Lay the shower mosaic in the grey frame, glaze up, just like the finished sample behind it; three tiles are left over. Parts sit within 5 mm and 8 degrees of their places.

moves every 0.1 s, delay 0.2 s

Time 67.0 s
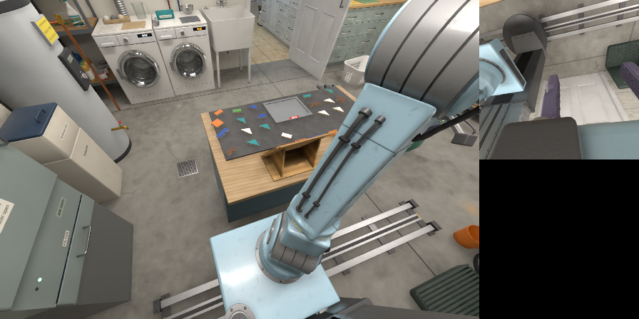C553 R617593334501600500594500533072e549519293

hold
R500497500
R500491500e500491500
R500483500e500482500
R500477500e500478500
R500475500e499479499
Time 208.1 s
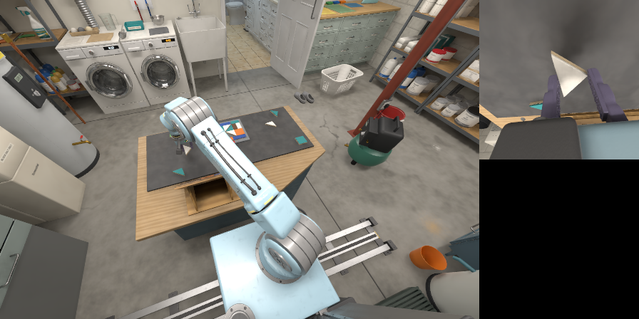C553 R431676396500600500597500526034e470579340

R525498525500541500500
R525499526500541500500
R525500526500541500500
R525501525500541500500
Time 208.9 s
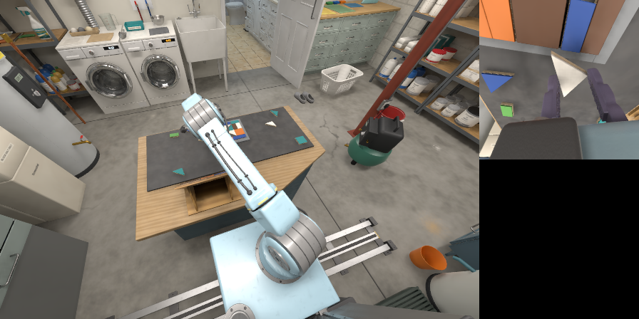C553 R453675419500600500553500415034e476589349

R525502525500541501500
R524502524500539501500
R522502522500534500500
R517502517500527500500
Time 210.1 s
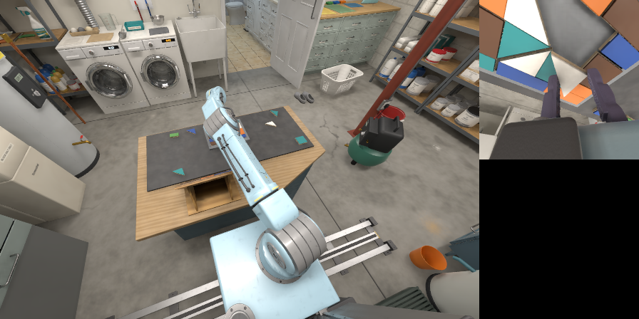C553 R471677437500600501456501410034e485602359

R498506502
R499509502
R499509501
R499506501
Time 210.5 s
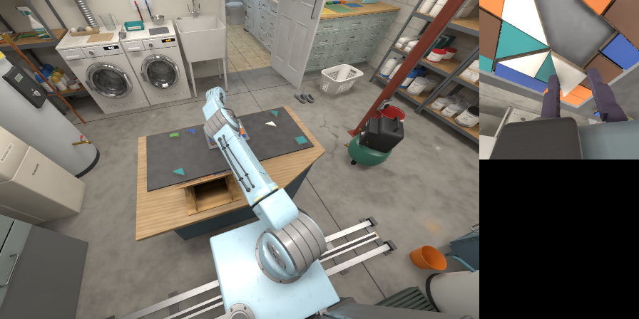C553 R471679437500600500456500410034e486605360

R499503502
R499501502
hold
hold
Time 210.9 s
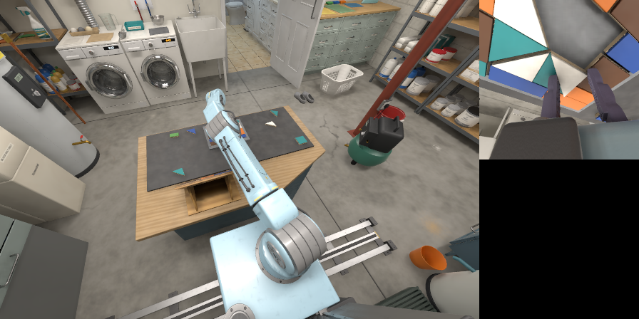C553 R470681438500600500456500410034e486608361

hold
R500500500500500500515
R500500500500500500511
hold
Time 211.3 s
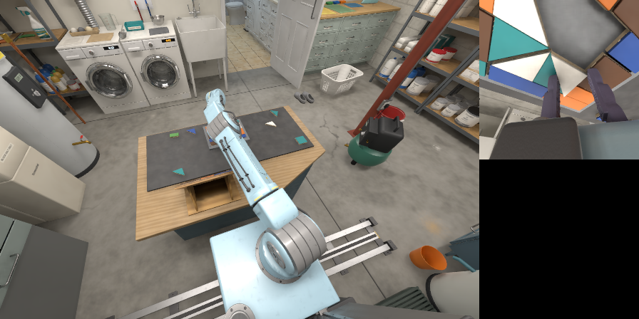C553 R470681438500600500456500410035e486608361

hold
hold
R501499502
R501495502
R501490501
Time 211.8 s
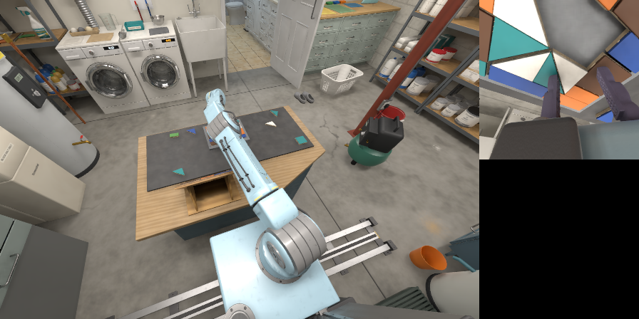C553 R470681438500600500456500410045e487608361

R496487494
R489490483500499500500
R480492470500498500500
R473494458500497500500
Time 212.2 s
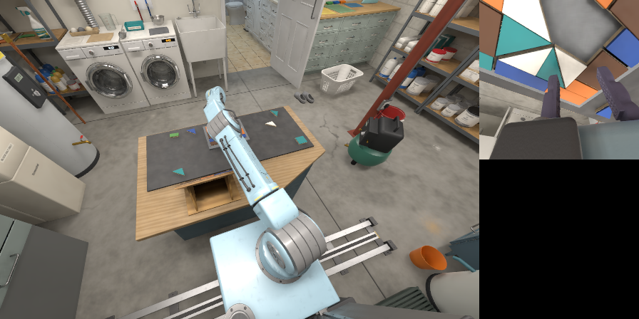C553 R469677436500600500456500410045e483602358

R469496451500497500500
R467498447500497500500
R466500446499497500500e468476459
R465501446499497499500
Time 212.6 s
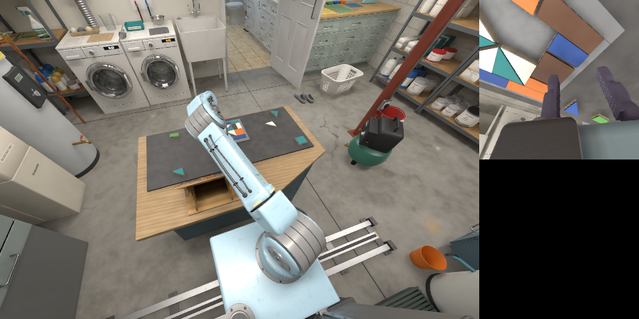C553 R458675418500600500460500408045e469586343

R465502446500497499500
R466503446500497500500
R467504448499497500500
R469506451499497500500
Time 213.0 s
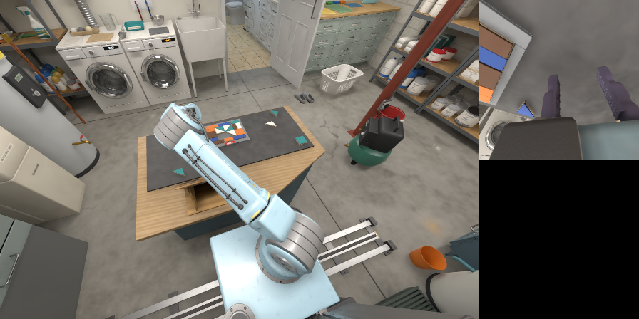C553 R442676394500600500464501407045e457579324

R474505459500497500500
R480504469500498500500
R487503481
R495502492
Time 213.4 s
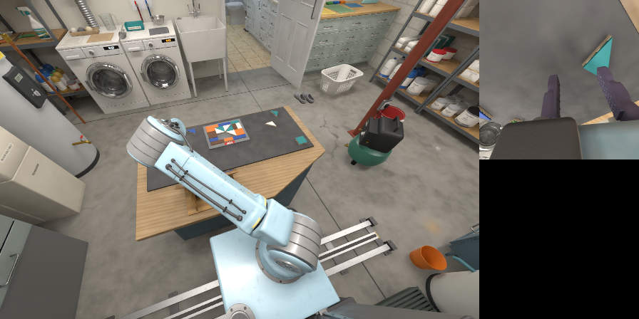C553 R430678374500600500469500405045e450576311

hold
hold
R500506501500499500500
R501512501
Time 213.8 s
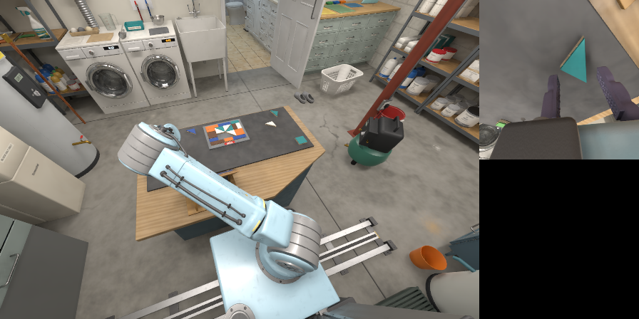C553 R428678371500600500469500405045e450576310

R501513501
R500510500
R500506500
hold
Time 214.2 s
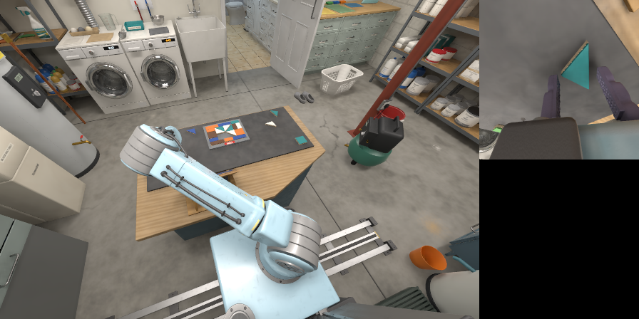C553 R428683371500600500470500405045e449580311

hold
hold
R500500500500500500486
hold
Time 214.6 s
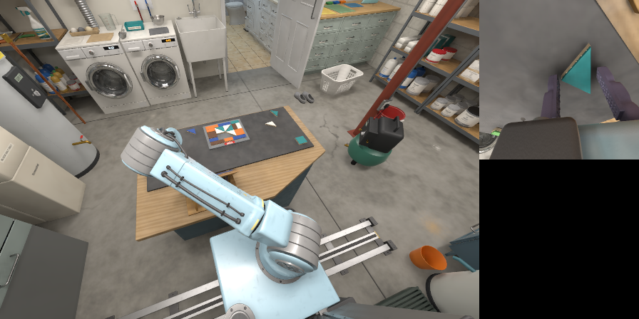C553 R428684371500600500470500405045e449580311

hold
hold
R500500500500500500493
hold
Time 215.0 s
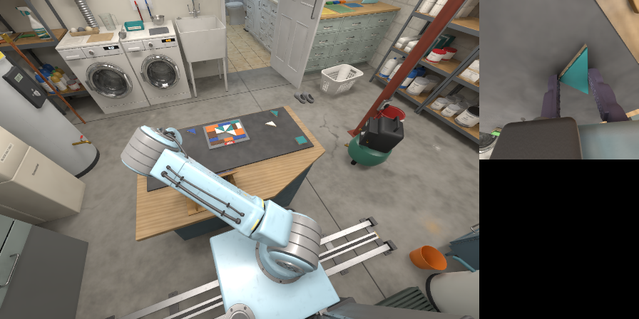C553 R428684371500600500470500405035e449580311

hold
hold
R500495500
R500487500
R504483506500496500500
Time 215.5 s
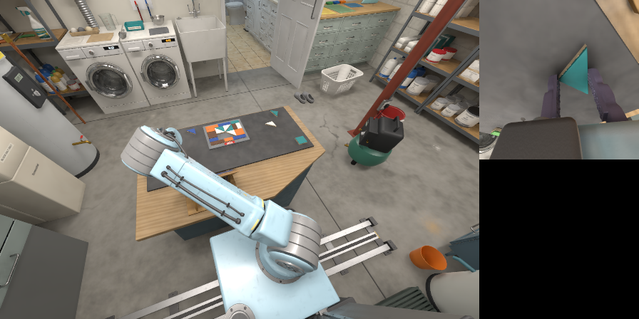C553 R428684371500600500470500405034e449579311

R510487515500489500500
R517492526500482500500
R523493535500476500500
R528493542500471500500
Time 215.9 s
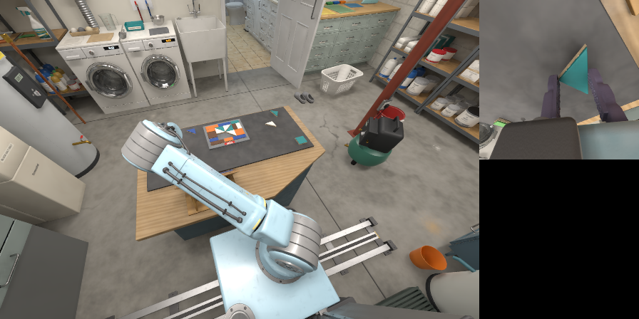C553 R431678375500600500481500402034e453576316

R531495546500469500500
R531497547500468500500
R532499547500467500500
R532500547500467500500
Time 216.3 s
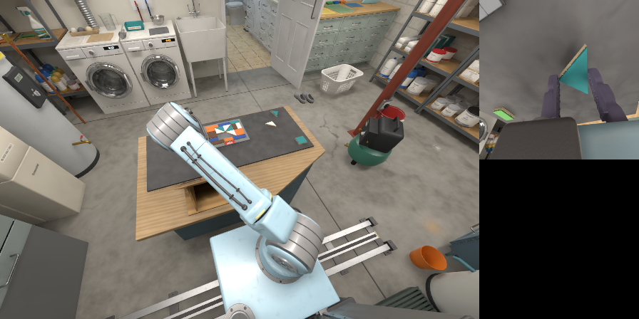C553 R443675394500600500525500403034e465576333

R531501547500468500500
R530502545500469500500
R528503542500471500500
R524503536500475500500
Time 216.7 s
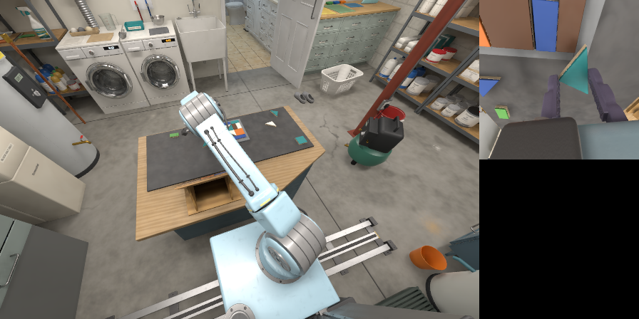C553 R457676415501600499568499427034e479583349

R518504527501481500500
R511502517501488500500
R504500507
R501500501500499500500
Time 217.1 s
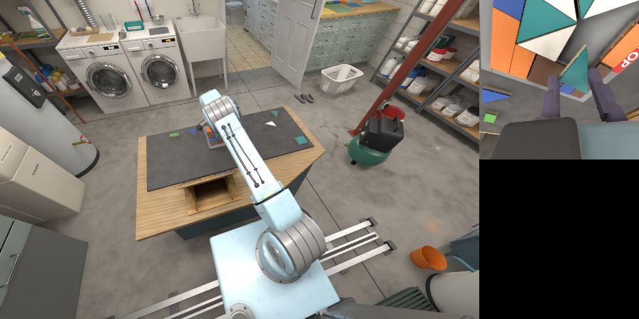C553 R466677428501600500589499454034e488591358

hold
hold
R500504499
R499507499
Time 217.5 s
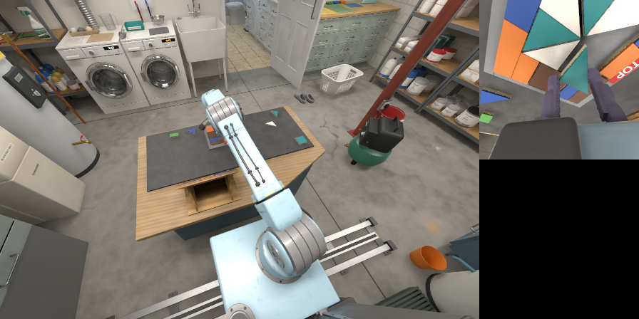C553 R467677430501600500590500456034e488591358

R499509499
R499508500
R499506500
R499503501
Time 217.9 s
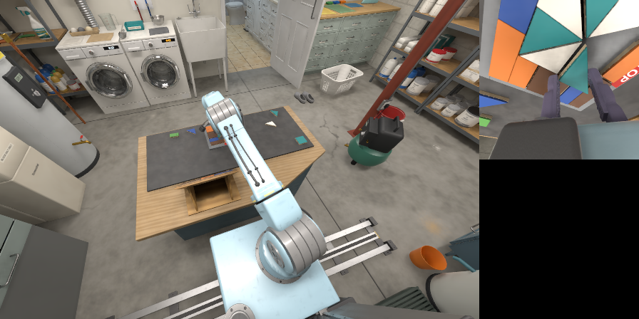C553 R467681429501600500590500456034e488593359

hold
hold
hold
R500500500500500500515
R500500500500500500511
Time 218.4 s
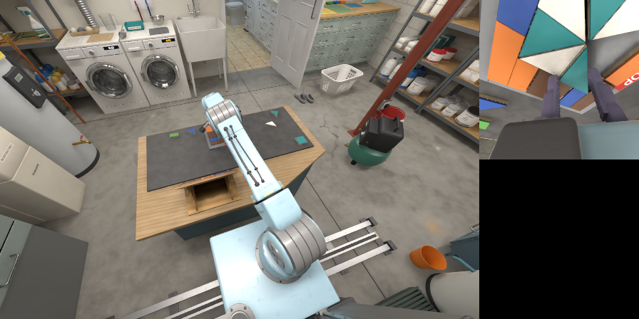C553 R467681429501600500590500456034e488594359

hold
hold
R499500500
R498500501
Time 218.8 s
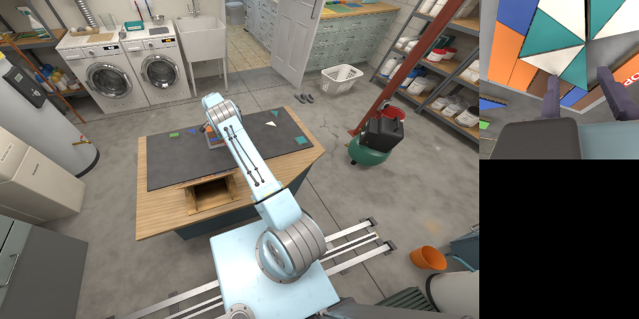C553 R467681429501600500590500456045e488594359

R498496501
R499489501
R506486502500496500500
R518490504500489500500
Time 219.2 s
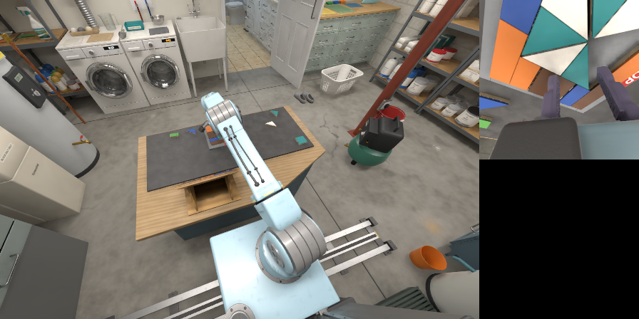C553 R466679430501600500590500456045e488593359

R531494508500482500500
R542495510499476500500
R550496512499471500500
R555497513500468501500
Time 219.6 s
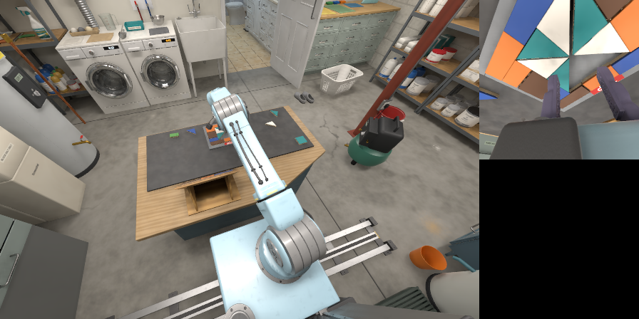C553 R478676433501600500598499480045e496589361

R556499514500467501500
R556500514500467500500
R555501514500467500500
R555502513500467500500
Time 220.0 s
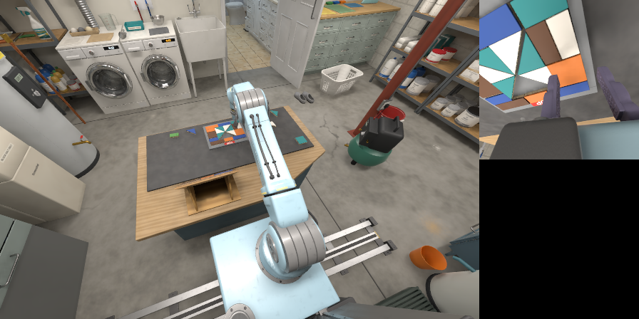C553 R503675439500600500596500529045e513587366

R556503514500467500500
R555504514500468500500
R553504513500469500500
R550505512500470500500
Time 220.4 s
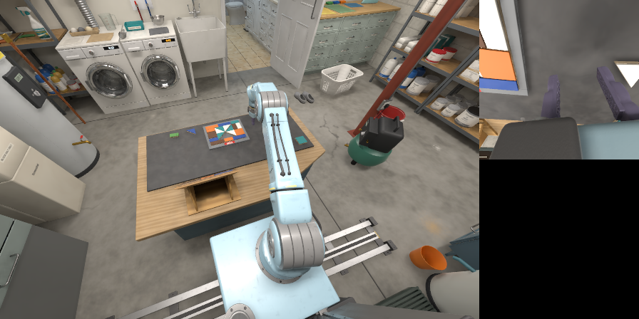C553 R527676445500600499570500572045e531593370

R542505510501475500500
R531504508501481500500
R519502505500488500500
R508502502
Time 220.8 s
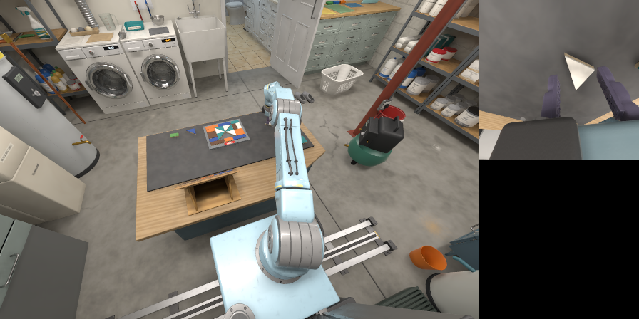C553 R546678450500600500538500593045e542601372

hold
hold
R500506499
R501512499501500500500
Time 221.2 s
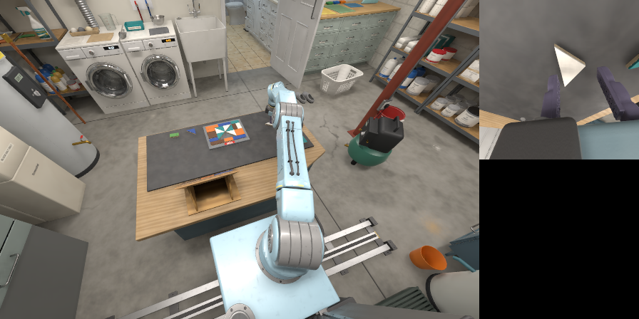C553 R548679450500600500534500594045e543603372

R501513499
R500510500
R500506500
R500502500
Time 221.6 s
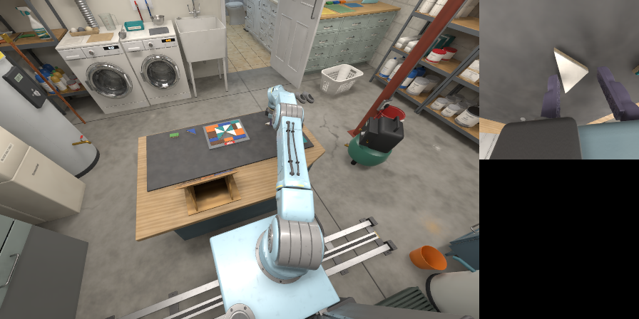C553 R548683450500600500534500594045e544605372

hold
hold
R500500500500500500486
hold
hold
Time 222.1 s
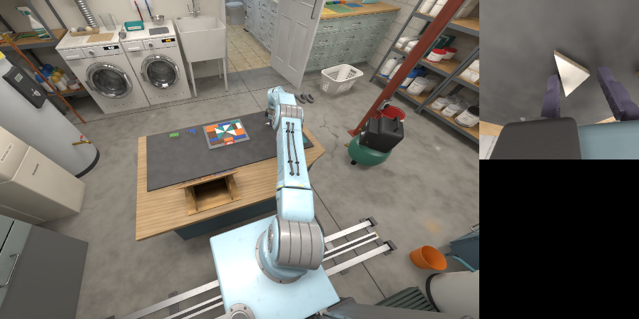C553 R548684450500600500534499594045e544605372

hold
R500500500500500500493
hold
R500498500
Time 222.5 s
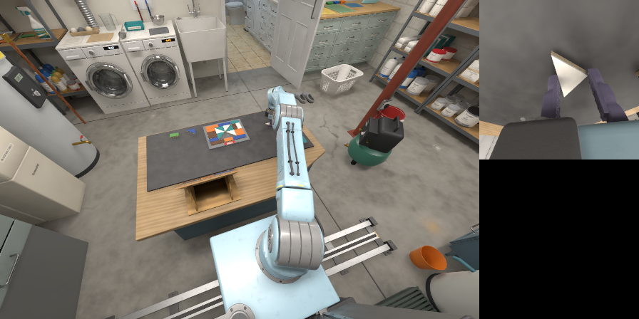C553 R548684450500600501534499594035e544605372

R500491500
R498484499500501500500
R487485496500508500500
R474490492500516500500
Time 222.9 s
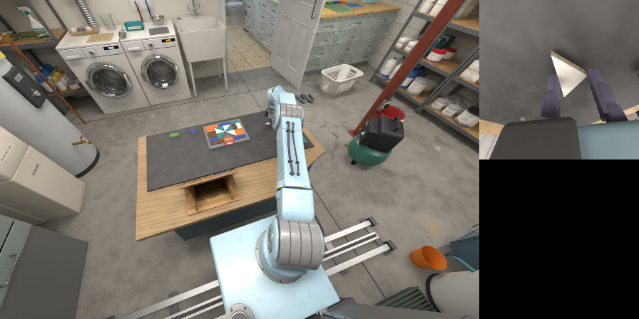C553 R548681450500600501534499594034e544602372

R461492487500525500500
R451493483500532500500
R445494481499536500500
R442496481499538500500
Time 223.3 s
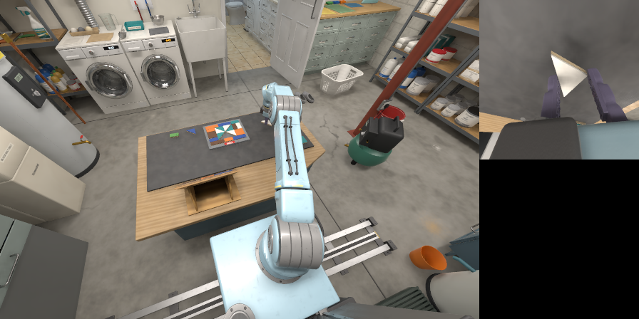C553 R535677445500600501560499580034e534590370

R442498481500539500500
R442499481500539500500
R441501481500539500500
R441501481500539500500
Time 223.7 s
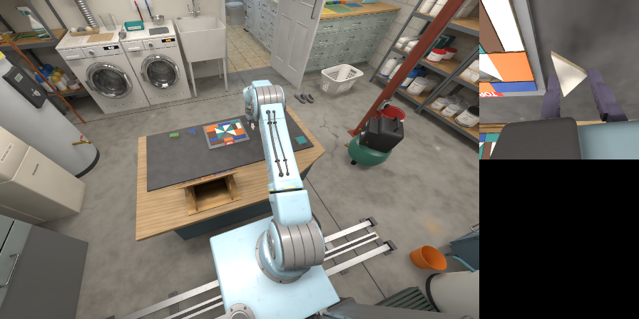C553 R510675437500600500594500534034e515583365

R445503482500537501500
R451503484500533501500
R461503487499526500500
R472503491499518500500
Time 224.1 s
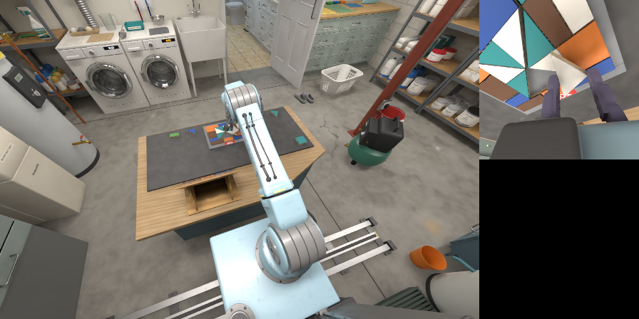C553 R485676429500600501598500478034e497582359

R486502495500510500500
hold
hold
hold
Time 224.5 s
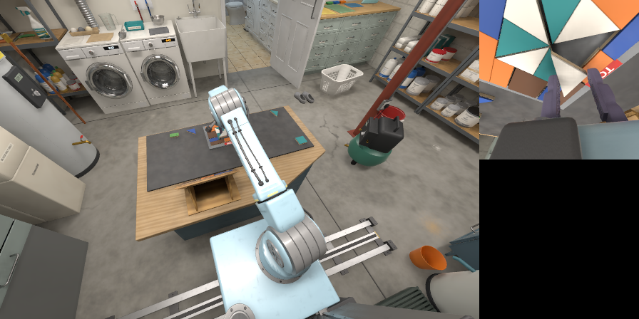C553 R475677425500600500590500456034e491583357

R500503501
R500507502
R500509502
R500509500
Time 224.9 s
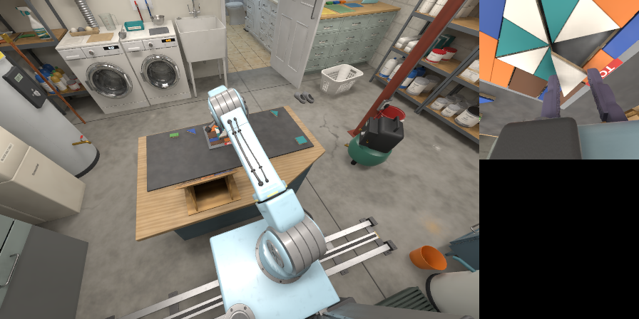C553 R475678426500600500590500456034e491584357

R500506499
R499503499
hold
hold
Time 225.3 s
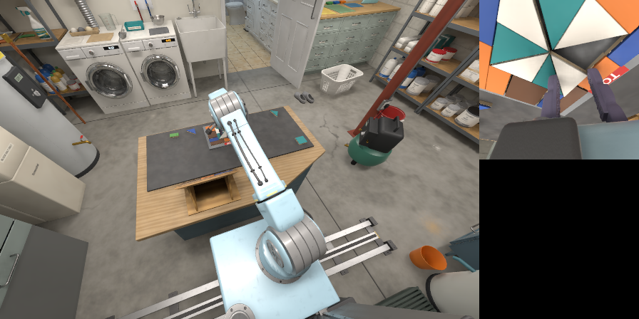C553 R475681426500600500590500456034e491586358

hold
R501500500500500500515
R500500500500500500511
R500500500
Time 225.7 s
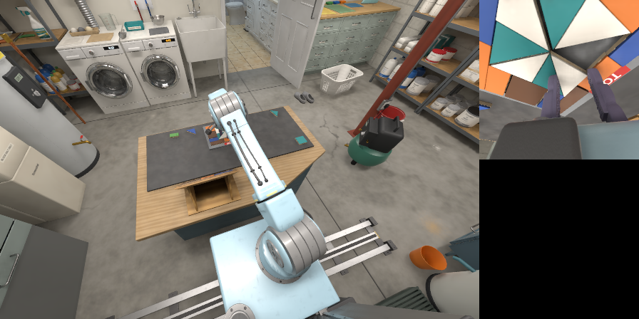C553 R475681426500600500590500456035e491586358

hold
hold
R499499501
R497498501
R497493501
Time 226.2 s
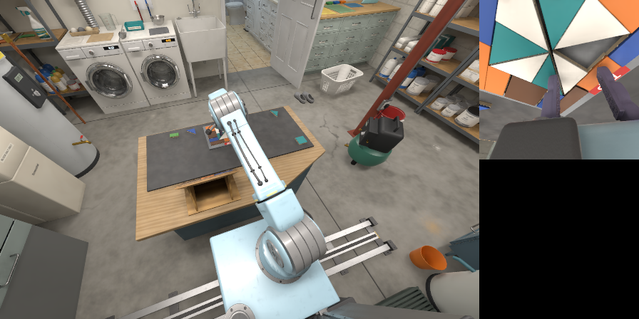C553 R475681426500600500590500456045e491586358

R500488501500499500500
R508486509501492501500
R516490517503484502500
R523493527505476502500
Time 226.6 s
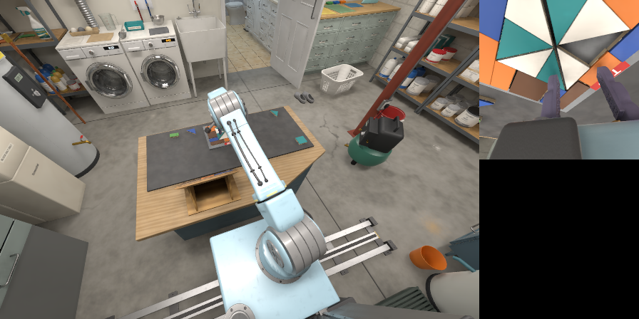C553 R474677427500600501591500458045e492584358

R528495534507470502500
R532499538508467502500
R534501539509465501500
R532503537510466500500
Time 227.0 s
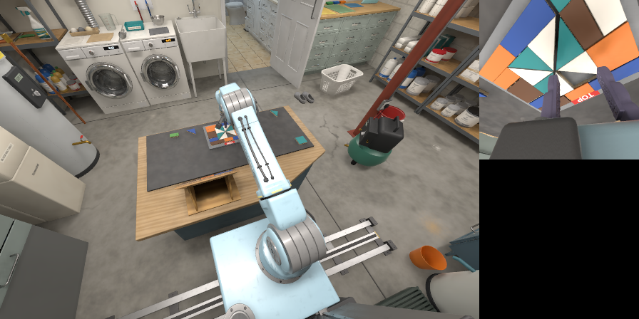C553 R485675439495600508600505496045e505588364

R529505535510469500500
R523506528508476499500
R516506520506483499500
R507503510503491500500
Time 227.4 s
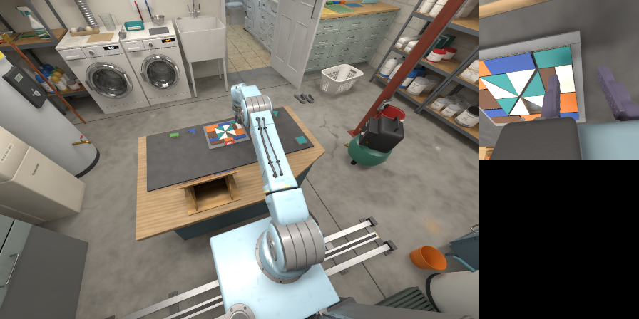C553 R499676455489598517590502544045e518599370

R503501503501498500500
hold
R499500500
hold
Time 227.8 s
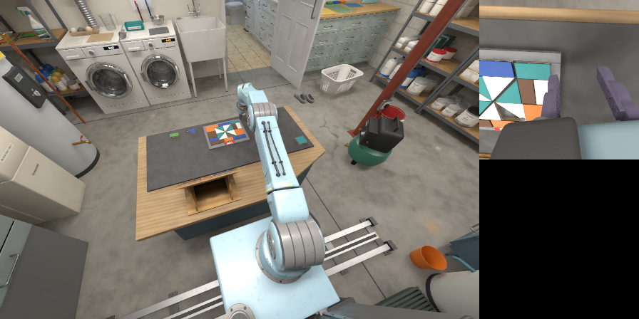C553 R502677459488597520584500554045e520603371

B500494500
B500482500
B499468500
B499457500
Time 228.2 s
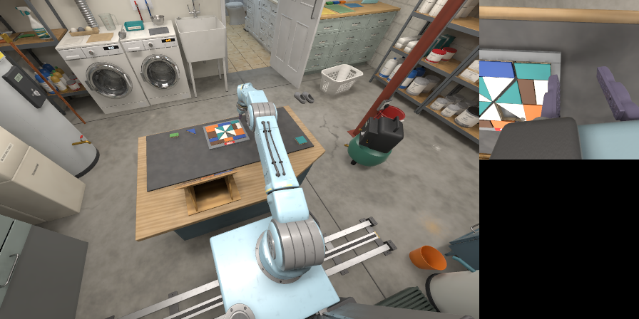C553 R502677459488597520584500554045e521603371

B500449500
B500443500
B499440501
B499440501
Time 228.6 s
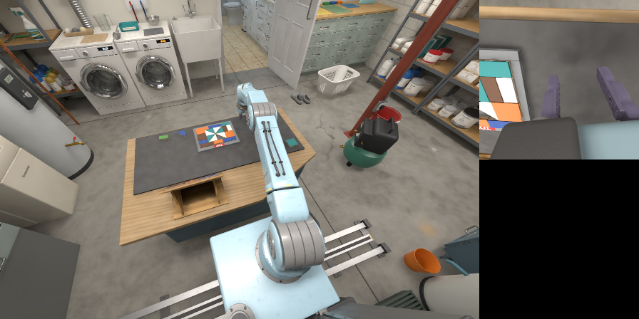C553 R502677459488597520584500554045e523603372

B500445500
B500451500
B500459500
B499469500
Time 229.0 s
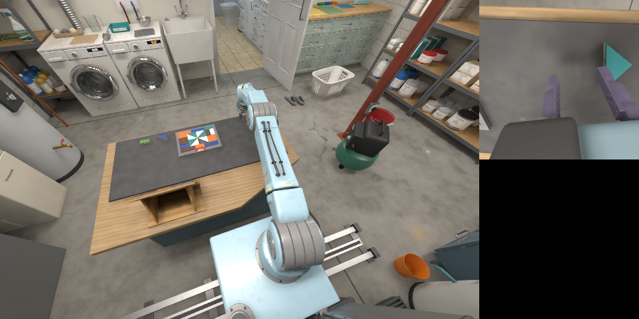C553 R502677458488597520584500554045e522603372

B499482500
hold
hold
hold
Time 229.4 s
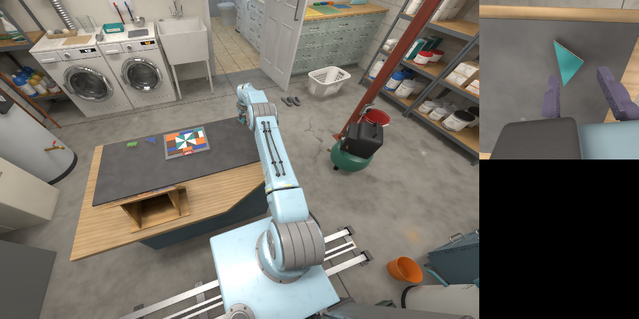C553 R501677459487597520584500554045e519603371

hold
hold
hold
R498507501
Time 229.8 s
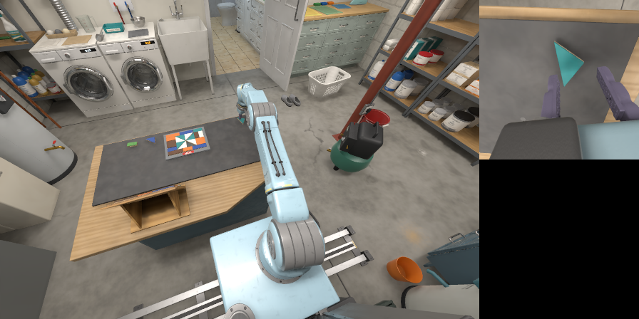C553 R502677459488597520584500554045e520603371

R497514501
R497516502
R498511502
R499507501
